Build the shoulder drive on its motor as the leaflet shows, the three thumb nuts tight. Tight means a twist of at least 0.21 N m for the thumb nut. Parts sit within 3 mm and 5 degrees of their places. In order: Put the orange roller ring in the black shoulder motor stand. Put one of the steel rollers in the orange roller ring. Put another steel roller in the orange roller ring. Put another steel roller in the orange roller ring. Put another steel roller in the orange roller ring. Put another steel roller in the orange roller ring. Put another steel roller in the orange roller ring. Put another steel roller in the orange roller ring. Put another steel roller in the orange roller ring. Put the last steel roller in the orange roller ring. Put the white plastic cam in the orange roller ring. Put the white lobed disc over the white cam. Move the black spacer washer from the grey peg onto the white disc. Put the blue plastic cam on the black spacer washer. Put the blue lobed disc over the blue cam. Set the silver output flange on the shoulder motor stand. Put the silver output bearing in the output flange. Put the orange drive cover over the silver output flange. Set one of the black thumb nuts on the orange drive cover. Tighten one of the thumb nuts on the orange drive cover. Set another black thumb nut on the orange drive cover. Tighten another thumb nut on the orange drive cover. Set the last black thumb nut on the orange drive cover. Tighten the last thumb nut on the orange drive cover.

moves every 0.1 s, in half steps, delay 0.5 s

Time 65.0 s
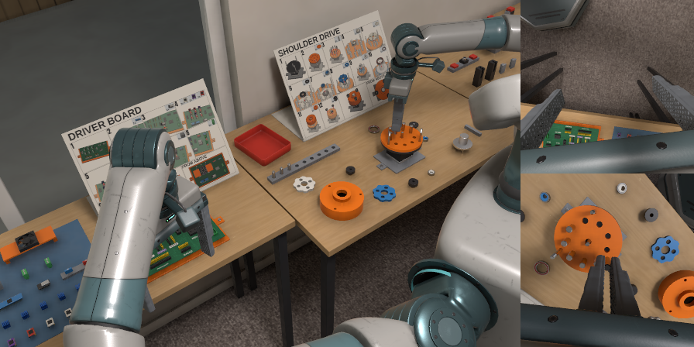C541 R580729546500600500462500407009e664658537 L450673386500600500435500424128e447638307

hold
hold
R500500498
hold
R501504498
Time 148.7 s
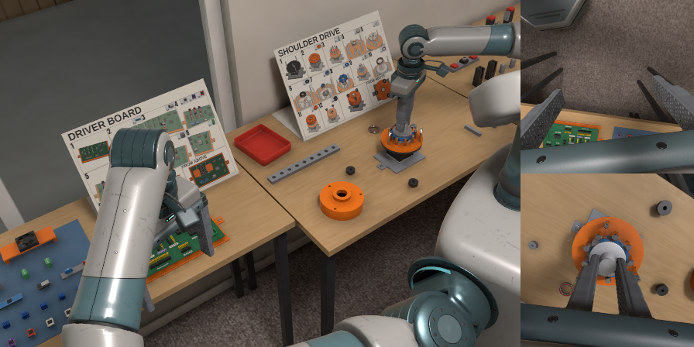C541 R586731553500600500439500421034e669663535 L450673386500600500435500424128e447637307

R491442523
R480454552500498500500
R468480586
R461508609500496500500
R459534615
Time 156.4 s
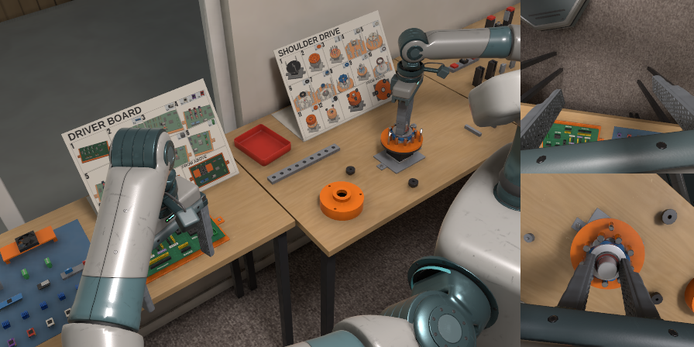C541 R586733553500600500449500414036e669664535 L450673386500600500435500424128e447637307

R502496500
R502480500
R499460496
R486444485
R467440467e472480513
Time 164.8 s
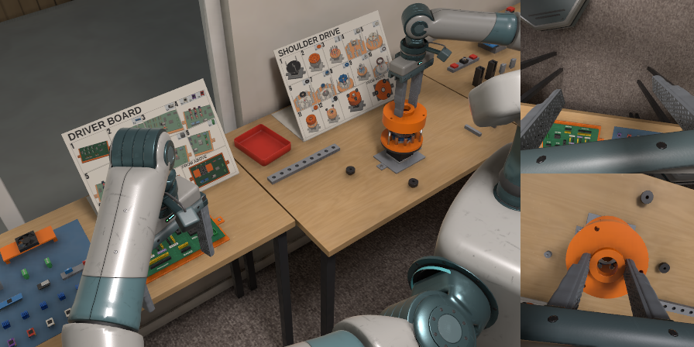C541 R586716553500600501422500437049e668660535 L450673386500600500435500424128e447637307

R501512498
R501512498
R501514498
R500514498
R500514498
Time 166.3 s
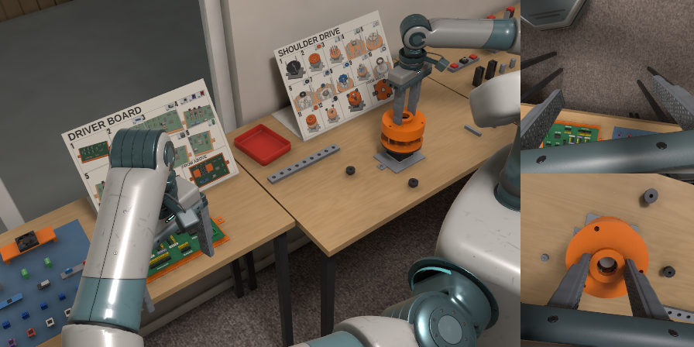C541 R586724553500600501422501438049e669662535 L450673385500600500435500424128e447637307

hold
R501496498500500502500
hold
R499496496
R499496496502500501500
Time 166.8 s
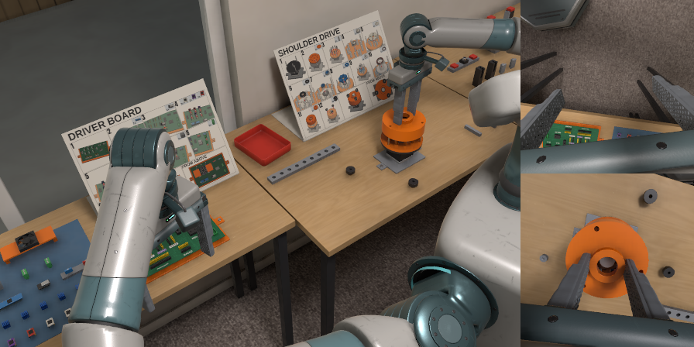C541 R586723553500600500422500438049e669662535 L450673386500600500435500424128e447637307

hold
R500498498
R500502498
R500506498
R500512498
R500516498
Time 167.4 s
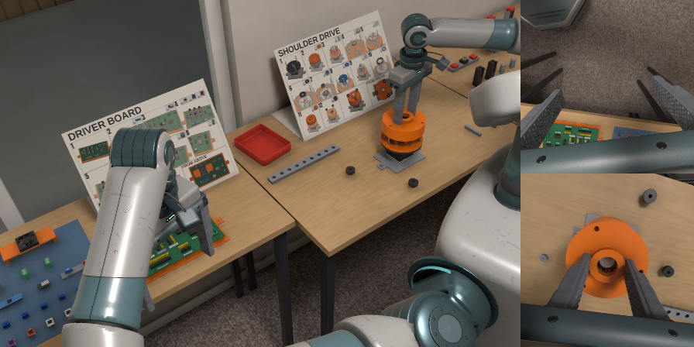C541 R586723553499600501422500438049e669662535 L450673386500600500435500424128e447637307

R500498500
hold
hold
hold
hold
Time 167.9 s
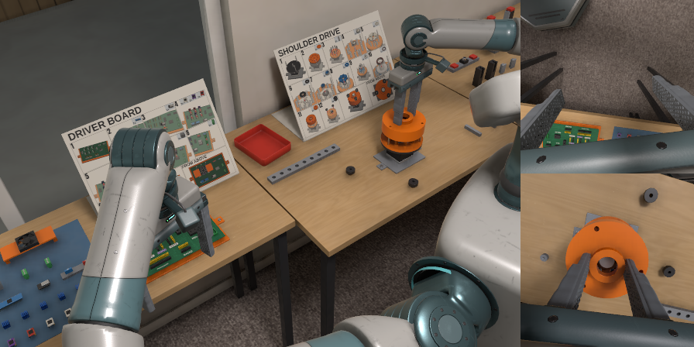C541 R586724552500600502422501438049e669662535 L450673385500600500435500424128e447637307

hold
R498494500500500502500
R498494500498500499500
R498494500493500498500
R498494499
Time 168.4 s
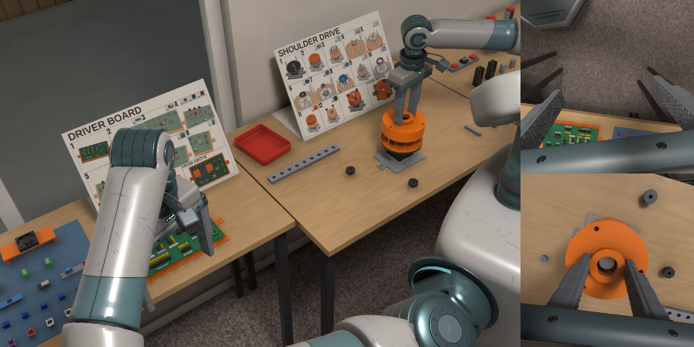C541 R586724552500600501422500438049e669662535 L450673386500600500435500424128e447637307

hold
hold
hold
R500500498
R500506498
R500510498
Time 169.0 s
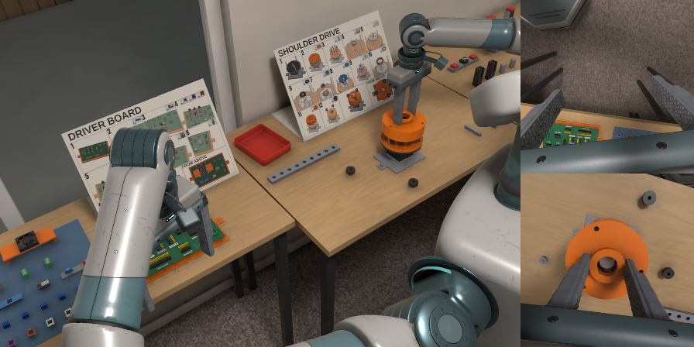C541 R586723553501600498421500438049e668662535 L450673386500600500435500424128e447637307

R500498498500500500500
hold
hold
hold
hold
hold
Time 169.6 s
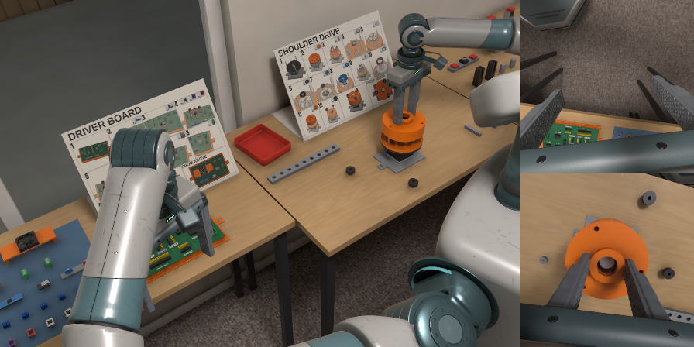C541 R586723553502600499421501438049e667662535 L450673385500600500435500424128e447637307

hold
R500498498499500502500
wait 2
R498498500
hold
R500498498
R500500498
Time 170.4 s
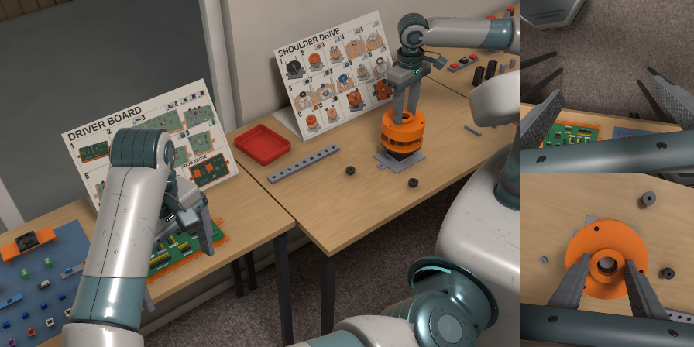C541 R586723553502600498421500438049e667662535 L450673386500600500435500424128e447637307

R500506498
R500510498
R500514498
R500498500
R500496500498500500500
hold
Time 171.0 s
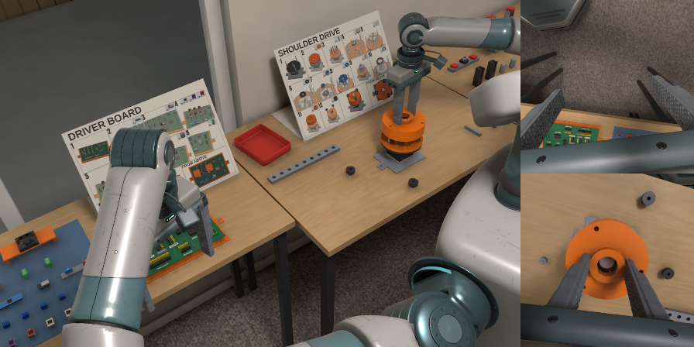C541 R586723553502600498421500438049e667662535 L450673386500600500435500424128e447637307

hold
hold
hold
R500496498500500502500
R500494498
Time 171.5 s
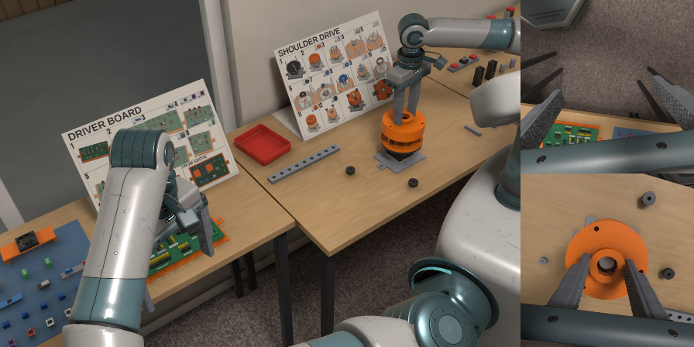C541 R586723553502600498421500438049e667662536 L450673386500600500435500424128e447637307

R500492498
R500492498498500500500
R500494498
R500500498
R500506498
R500512498
R500514498
R500498498500500500500
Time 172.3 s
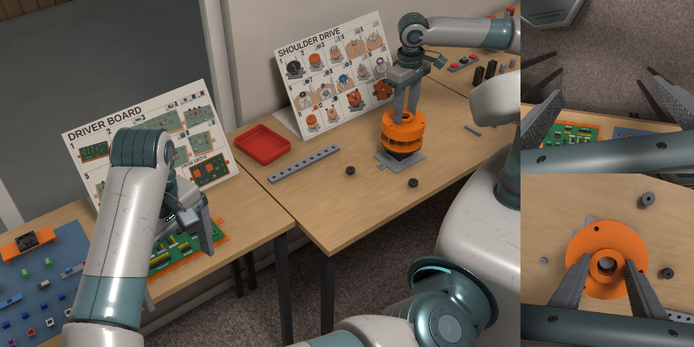C541 R586723553502600497421500438049e667662536 L450673386500600500435500424128e447637307

hold
R500496500
hold
hold
hold
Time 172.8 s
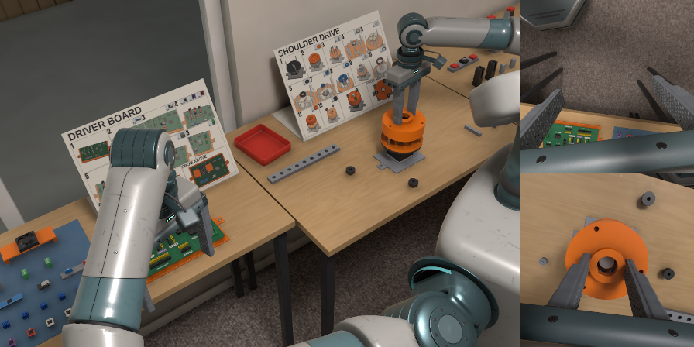C541 R586723552502600498421500438049e667662536 L450673385500600500435500424128e447637307

hold
hold
R500496500498500500500
hold
hold
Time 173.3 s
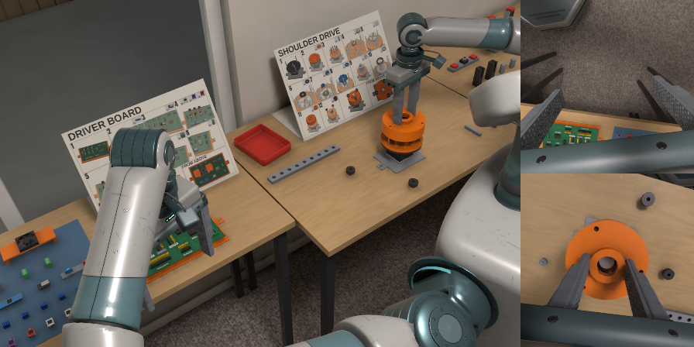C541 R586723553503600497421500439049e667662536 L450673386500600500435500424128e447637307

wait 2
R500500498
R501506498
R501510498
R501514498
R502498500
hold
R500494500
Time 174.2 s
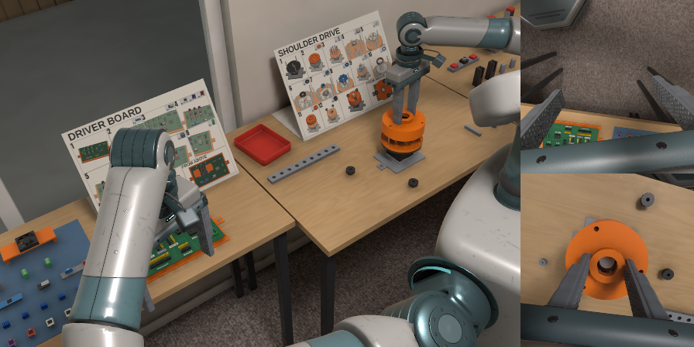C541 R586723553503600496421499439049e666662536 L450673386500600500435500424128e447637307

hold
hold
hold
hold
R501498498500500502500
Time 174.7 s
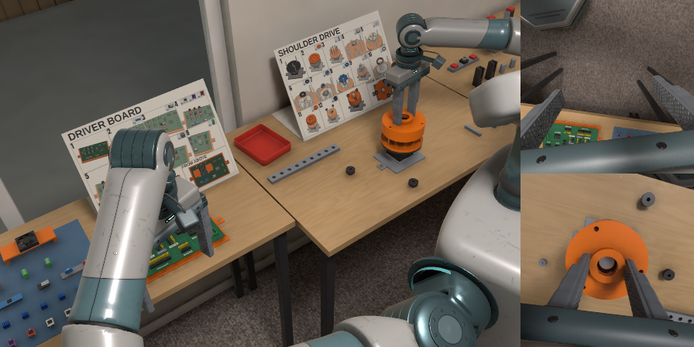C541 R586724553503600496421499439049e667662536 L450673386500600500435500424128e447637307

R501496498502500501500
R499496496
hold
R500498498
hold
R501502498
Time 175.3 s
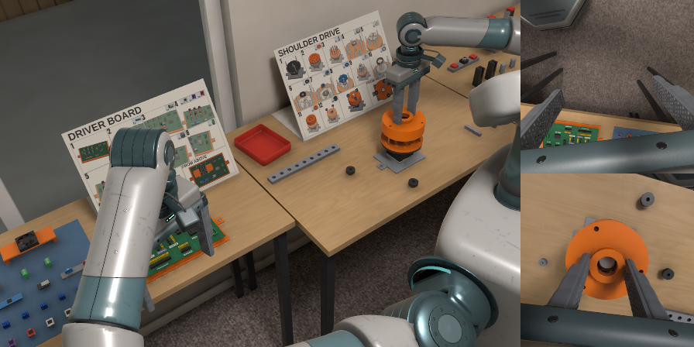C541 R586723553502600496421499439049e667662536 L450673386500600500435500424128e447637307

R501506498
R501510498
R501498498
hold
hold
hold
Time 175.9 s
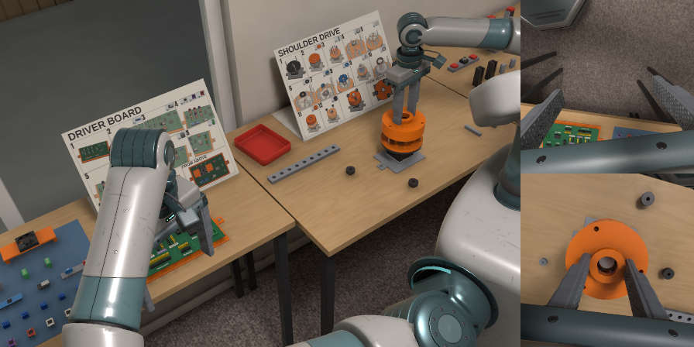C541 R586723553502600497421500439049e667662536 L450673386500600500435500424128e447637307

hold
hold
R500496500
hold
R500496500500500502500
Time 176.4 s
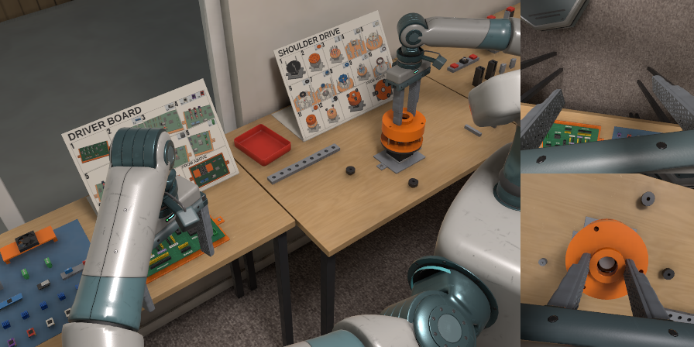C541 R586723553502600497421500439049e667662536 L450673386500600500435500424128e447637307

hold
hold
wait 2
R500500498
R500504498
R500508498
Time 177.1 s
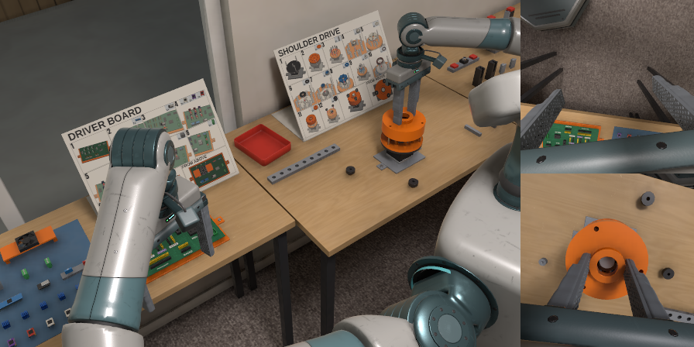C541 R586723553502600497421499439049e667662536 L450673386500600500435500424128e447637307

R501512498
R501512498
R500512498
R500512498
R500512498
R500512498
R500512498
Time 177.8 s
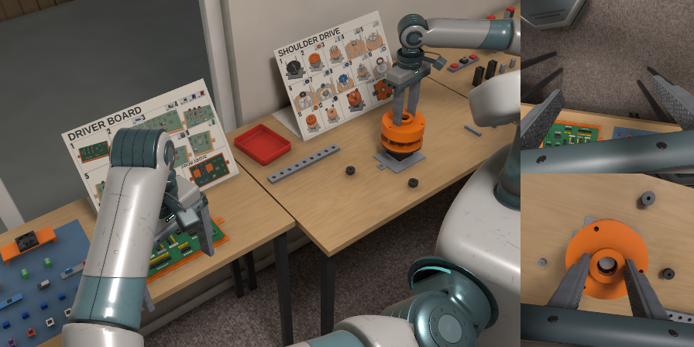C541 R586725553501600497421499439049e667663535 L450673386500600500435500424128e447637307

R500512498
R500512498
R500512498
R500512498
R500508498
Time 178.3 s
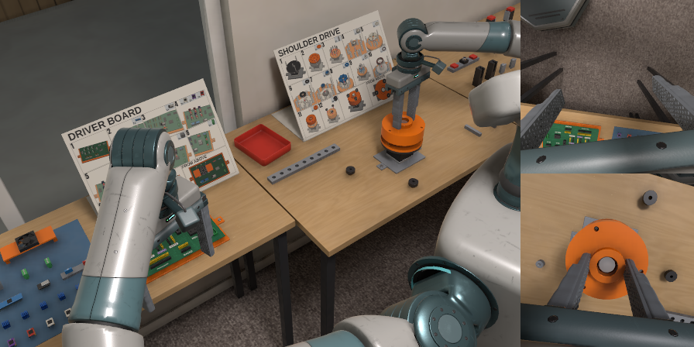C541 R586728553502600497421499439049e667663535 L450673386500600500435500424128e447637307

R500504498
hold
hold
R500500498500500500510
hold
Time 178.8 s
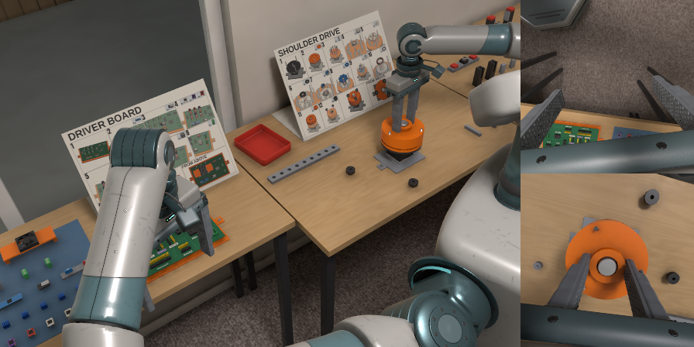C541 R586731553502600497421499439049e668664535 L450673386500600500435500424128e447637307

hold
hold
R501494498
R503478495
R503460487500492502500
